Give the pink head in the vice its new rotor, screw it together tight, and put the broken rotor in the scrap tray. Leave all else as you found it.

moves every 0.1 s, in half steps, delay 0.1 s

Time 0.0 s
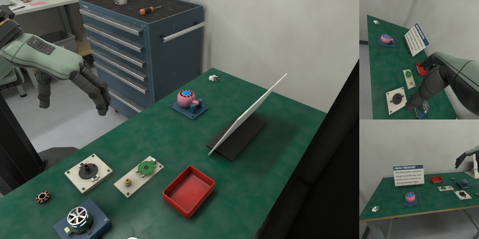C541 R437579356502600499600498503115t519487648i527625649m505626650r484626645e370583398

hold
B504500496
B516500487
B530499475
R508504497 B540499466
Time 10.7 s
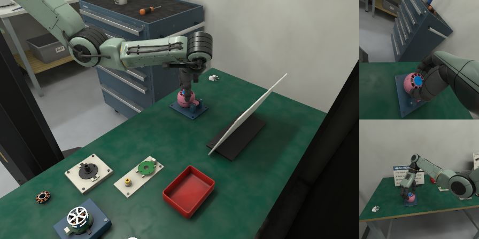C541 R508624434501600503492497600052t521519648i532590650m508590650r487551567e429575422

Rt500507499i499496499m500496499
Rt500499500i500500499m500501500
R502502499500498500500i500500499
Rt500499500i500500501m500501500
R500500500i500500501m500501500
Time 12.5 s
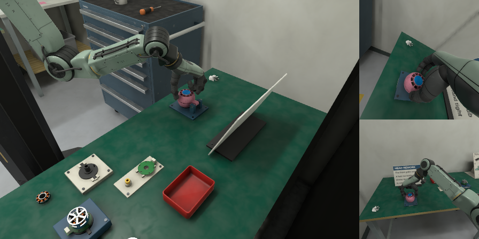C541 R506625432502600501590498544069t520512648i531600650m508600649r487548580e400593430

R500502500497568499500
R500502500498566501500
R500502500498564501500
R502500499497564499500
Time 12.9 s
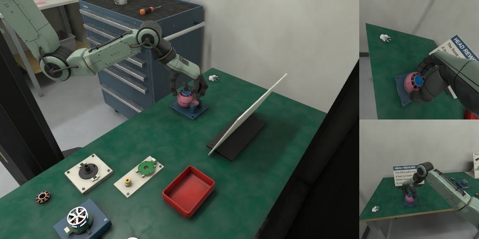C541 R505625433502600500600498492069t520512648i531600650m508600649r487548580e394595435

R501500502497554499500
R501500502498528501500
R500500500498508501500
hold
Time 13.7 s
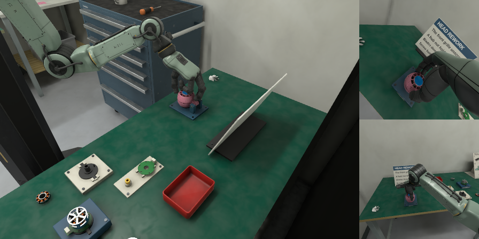C541 R504625433502600498590498456066t519514649i531598650m508599649r487548580e395595438

Rt500504500i500495500m500496500
Rt500499500i500495500m500496500
Ri500495500m500496500
Ri499500500m500496500
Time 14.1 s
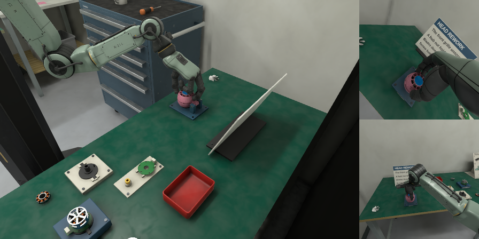C541 R504625433502600498590498456059t519515649i531593650m508594649r487548580e395595438

Ri500501500m500496500
R500500500500490500500t500506500i500497500m500499500
R500500500500462500500t501512499i500493499m500496499r500500497
R498500501502440499500t501518498i499490498m500493498r500500496
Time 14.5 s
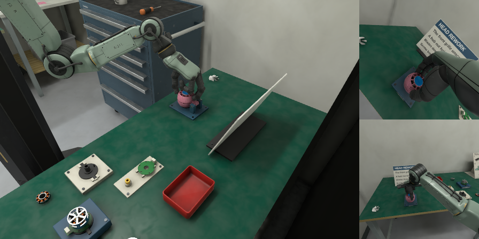C541 R504625433502600498593498463057t519515649i531592650m508592650r487548580e395595438

R498500501502434499500
R500500500500434500500t501517498i499489499m500491498r500500497
R500500500500434500500r500500497
R500500500503432501500r500500497
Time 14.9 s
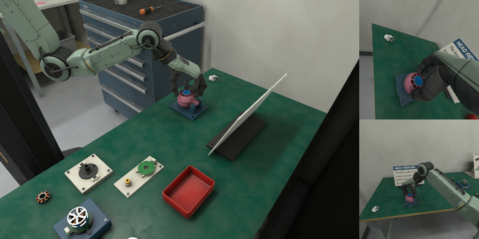C541 R505625432502600499599498513055t520517649i531591650m508591649r487548575e395595434

R500500500503432501500r500501497
R497500499500430500500r500501497
R497500499500426500500
R499500498501422502500m500492498r500501497
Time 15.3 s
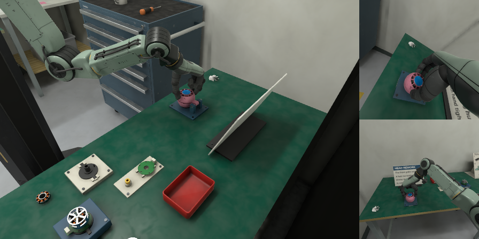C541 R506625432503600500583498556055t519517649i531591650m508591649r487549571e403592429

R499500498501418502500
R499500498501416502500
R499500498499416503500i499490498r500502499
R499498498499416503500
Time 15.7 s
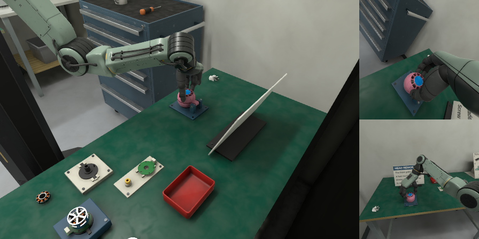C541 R507625433502600502526498596055t520517649i531591650m508591649r487550568e418583423

R500498500501444502500
R502498499501480502500
hold
hold
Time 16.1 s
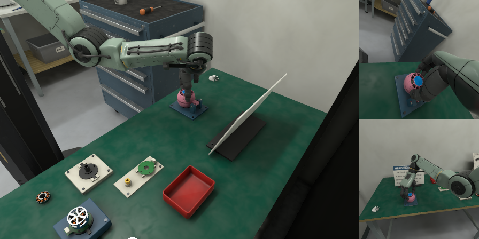C541 R508624434501600503493497600055t520517649i531591650m508591649r487552568e429575422

R499492498
R500484500
R500474500498504501500
R501466502500510500500
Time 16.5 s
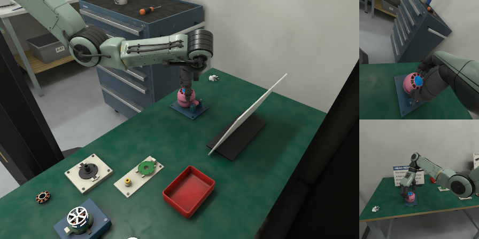C541 R508622434500600503494497600054t520517649i531591650m508591649r487552568e430574422

R505466513500530500500
R509472527500550500500
R515480537500558500500
R518488543500560500500
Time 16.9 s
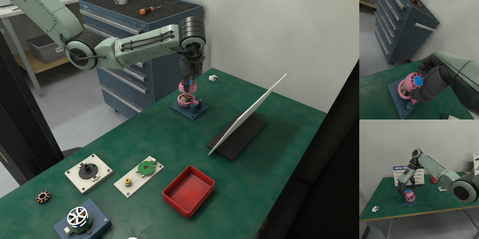C541 R509615437501600502521498598054t520517649i531591650m508590649r487552568e426578423

R519494544500560500500
R518498543500558500500
R516500544499558498500
R516504544501558497500
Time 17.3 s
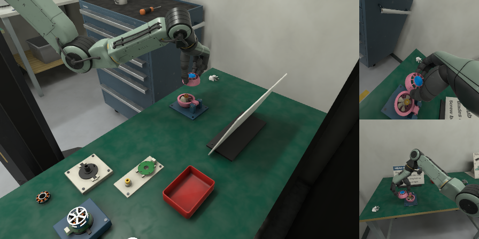C541 R512614446501600501563499578054t520517649i531591650m508590649r487552568e418584429

R516510544501558497500
R517518541499558498500
R514528536499560498500
R513536529499560498500
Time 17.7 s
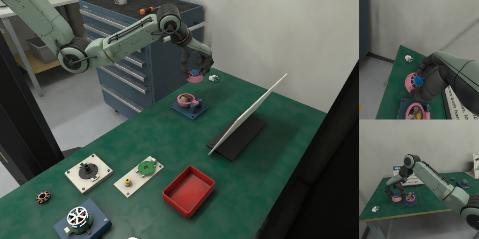C541 R515616455502600501591498542054t520517649i531591650m508590649r487552568e410589437

R507542521497558499500
R504544512497556499500
R501548506499544498500
R499544503499528498500
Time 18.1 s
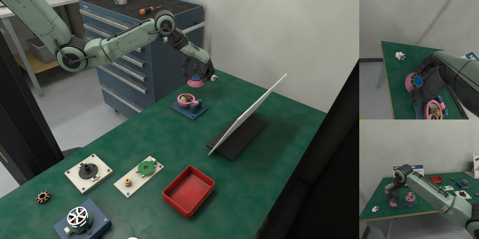C541 R516626459502600500600498499054t520517649i531591650m508590649r487552568e405591443

R500536500497514499500
R500524500
R500512500500500500500
R500504500
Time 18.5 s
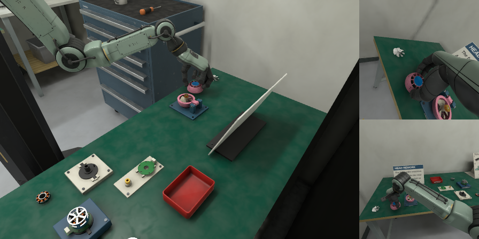C541 R515632460502600499599498489054t520517649i531591650m508590649r487552568e403592444

Rt500517498m500493499
hold
hold
R500504500
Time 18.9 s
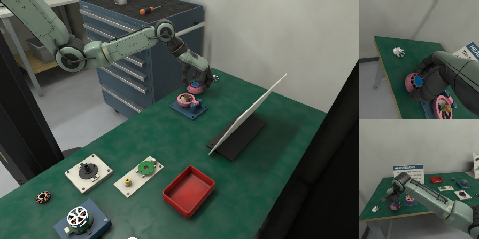C541 R515633460502600499599498489054t519517649i531591650m508591650r487552568e403592444

R500510500
R500512500
R500510500
R500510500
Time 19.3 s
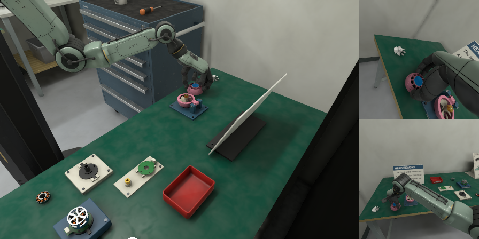C541 R516635460502600499599498490054t519517649i531591650m508590650r487552568e403592444

R500500500
hold
hold
hold
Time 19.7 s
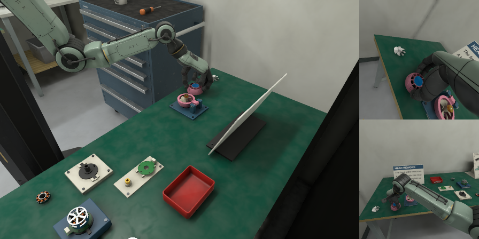C541 R516635460502600499599498490054t519517649i531591650m508590650r487552568e403592444

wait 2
Rt501511499i499494499m500496499
R500500500500498500500t500502500i500499500m500499500
Rt500499500i500501500m500501500
hold
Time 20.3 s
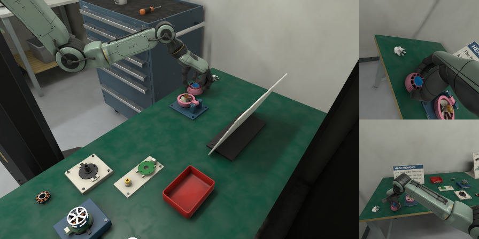C541 R516634460502600499600498490056t519516649i531591650m508591650r487552568e403592444

Rt500499500i500501500m500501500
R502500499500498500500i500501500m500501500
Rt500496500i500504500m500505500
R500496500t500496500i500506500m500507500r500498505
R500482500t501498500m500505500r500499506
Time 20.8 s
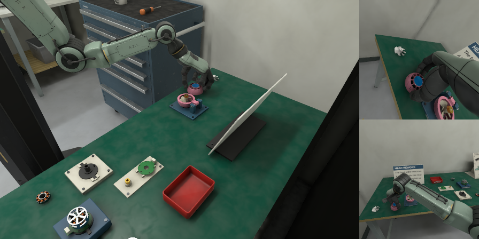C541 R516634460502600499600498491063t519513649i531595650m508595650r487552568e403592444

R499466498500502500500t501501500r500499506
R497450495500516500500r500499506
R496442488500534500500t500502500r500498505
R491450473501550502500i499500500r500498504
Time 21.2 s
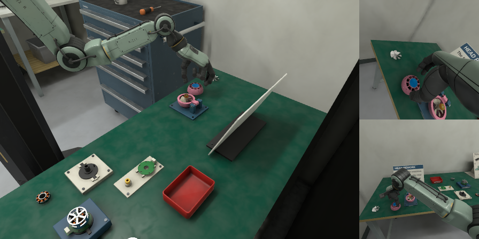C541 R515626459503600499598497482067t519513649i531598650m508599650r487550577e404591444

R483464459499562503500r500499502
R478478448498568501500
R475488443498570501500
R474496441498570501500
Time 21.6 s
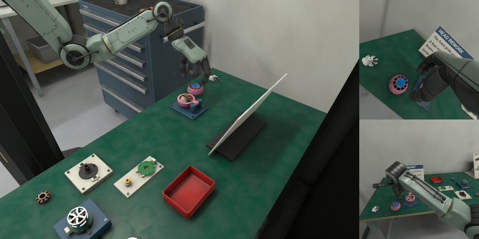C541 R510619450502600499579498439066t519513649i530598650m508599650r487548579e406590446

R477500442498568501500
R480502449499562503500
R482504457499552503500
R485504467498540501500
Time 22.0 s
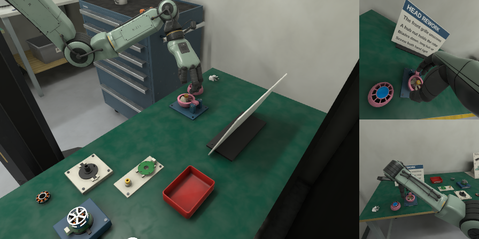C541 R505619439501600499541498409066t519513649i530598650m508599650r487548579e410588447

R491504478498528501500
R494504489
R498502496498504501500
hold
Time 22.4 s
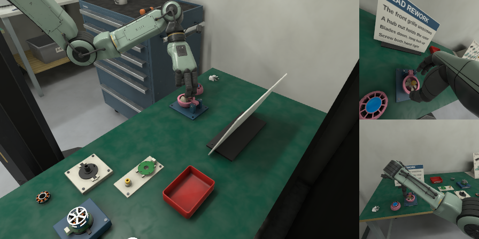C541 R503620435500600498524498403066t519513649i530598650m508599650r487548579e413587446

hold
R500506500t500502500i500498500m500498500
R501512502t500505500i500495500m500495500
R501516502t500508500i500492500m500492500
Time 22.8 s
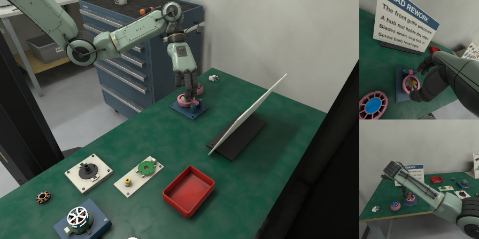C541 R503621435500600497524497403064t519514649i530597650m508597650r487548579e413587447

R498518501t500510500i500490500m500490500
R498518501t500511500i500489500m500489500
R500516500t500510500i500489500m500489500
R500512500t500510500i500495500m500495500
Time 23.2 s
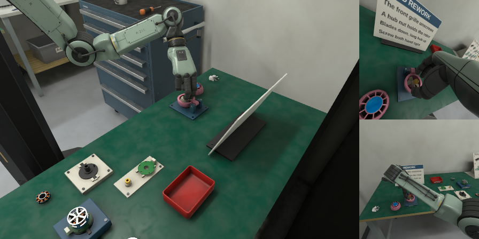C541 R503624436500600497524497403039t519526649i530584650m508584650r487548579e412587447

R499510498t500503500i500495500m500495500
R500510500t500503500
R500508500t500502499m500498499
Rt501508498i500496499m500496499r500500498
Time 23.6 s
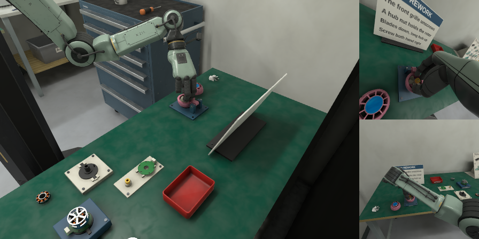C541 R503627436500600497524497403026t519533649i530578650m508578650r487548579e411588446

Rt500501500i500499500m501500500r500500501
Rt500504499i500498499m500498499r500500499
Rt499497501i500502500m500502500r500500501
Rt500499501i500499501m500499501
Rt500502501i500497501m500497501
Rt500504500i500495500
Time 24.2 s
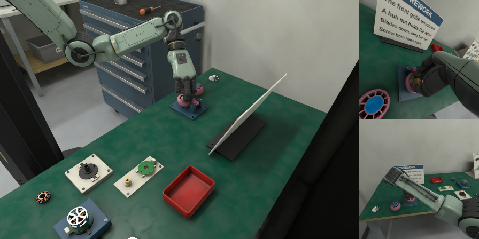C541 R503627436500600497524497403022t520535649i530576650m508576650r487548579e411588446

Rt500505500i500493500m500495500
Rt500505500i500494500m500495500
Ri500494500m500495500
Rt500504500i500497500m500495500
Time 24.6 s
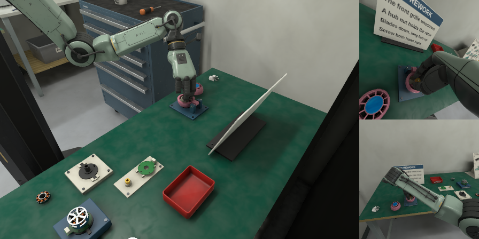C541 R503627436500600497524497403009t520542649i531569651m508570650r487548579e411588446

Rt500500499i500498499m500499499
Rt501509497i499494498m500496498r500500499
Rt501517494i498490496m499492496r500500496
R498500501500494500500t502520493i498489496m499490495
R498500501500470500500t502520493r500500496
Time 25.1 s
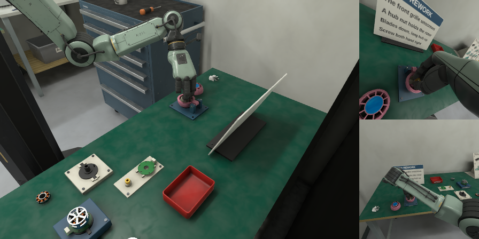C541 R503627436500600497525497403004t520544648i531566650m508569650r487548577e411588446

R499498498501446502500m500490495r500500497
R497498499500436500500t502520493i497489496r500500497
R498498496501432497500t501521492i497488495r500501497
R498498496502432499500r500501497
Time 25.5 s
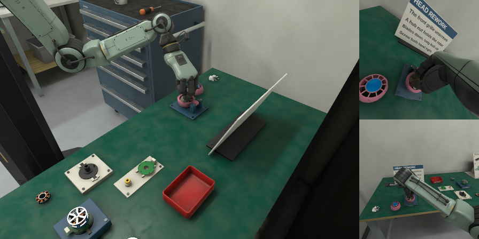C541 R503627435500600497561498421001t522546648i531566650m508567649r487548573e403592443

R498498496500434500500t498520492r500501497
R501500497499432498500t498520492r500501497
R501498497501432497500
R501498497502434499500
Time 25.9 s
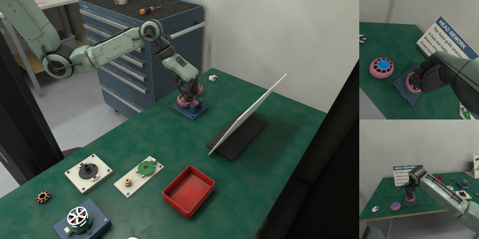C541 R503627433501600498593498463000t525547648i532566650m507565648r487550569e394595438

R503498496502436499500r500502499
R503498496502436499500
R503500496500436500500
R504500498500434500500
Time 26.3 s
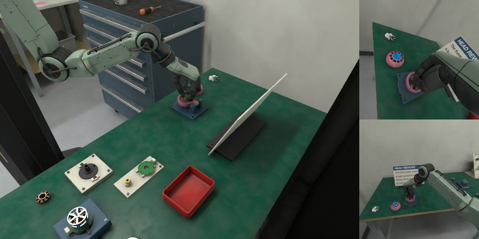C541 R504627432502600499599498512000t525547648i532565650m507565648r487552567e393595434

R504500498500434500500
R504500498502434499500
R504500498503432501500
R504500498501432502500
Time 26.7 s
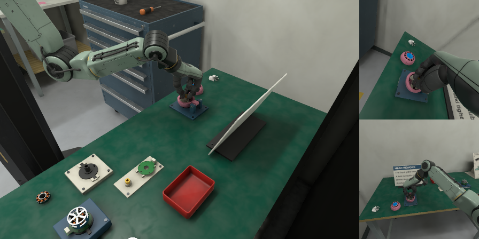C541 R505627432503600500580497560000t525547648i532565650m507565648r487552567e401593429

R504500498501434502500
R504500500501434502500
R504500500500434500500
R504498500500456500500
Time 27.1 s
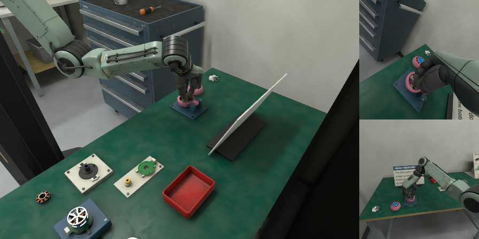C541 R507627432502600502540497592000t525547648i532565650m507565648r487552567e414586424

R503500501501484502500
hold
hold
Rt497518493i497490496m500494497
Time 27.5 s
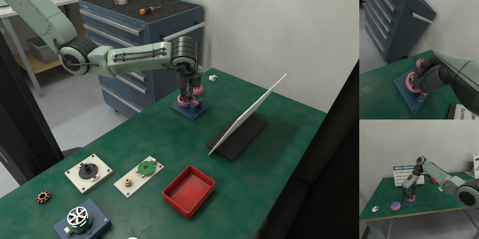C541 R507627432502600503527497596000t525547648i532565650m508565648r487552567e420582423

R503500501498500501500t496508496i498497498m500500499r500498504
Rt495494500i500507500m501509501r500499507
Rt494488501i500512500m501512502r500497510
Rt494487501i500511500m501512502r500499507
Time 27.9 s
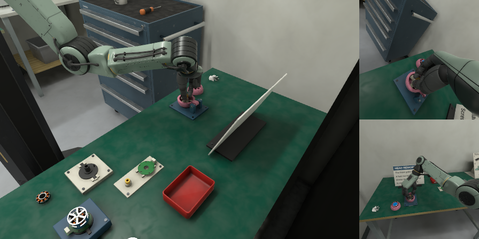C541 R507627432502600502527498596007t523544647i532570650m508570648r487550573e420582423

Rt497491501i499507500m500506501r500499505
Rt500497500i499502500m500501500
Rt501500500i499499500
Rt501501500
hold
